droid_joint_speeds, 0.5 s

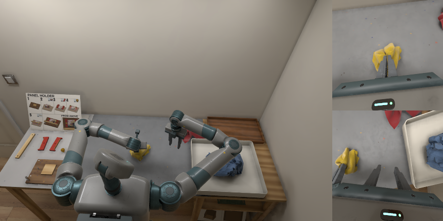R joints 90 53 -77 122 -82 101 -86, 501 -264 190, -1 1 -100, -41 -91 0, 50. L joints 84 14 -95 124 -129 99 112, 544 -17 86, 53 0 -85, 5 -100 3, 4. Torso joints 655. Base. Camera -354 -232 1349, 71 2 -70, 5 -100 2

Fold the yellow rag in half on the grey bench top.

[0.01, 0.00, 0.00, 0.00, 0.01, 0.00, 0.00, 0.61, 0.04, -0.22, -0.52, 0.20, -0.39, 0.15, 0.57, 1.00, -0.004, 0.000, 0.000, 0.000]
